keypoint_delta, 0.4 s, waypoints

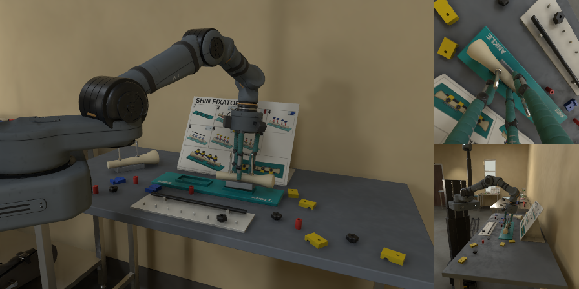R 86 359 995, -5 99 -15, -38 -16 -91, 38. Base. Camera 1273, 1 26 97, 100 -2 0

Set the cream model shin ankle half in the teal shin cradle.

R497503506497498492504501510 B500500500
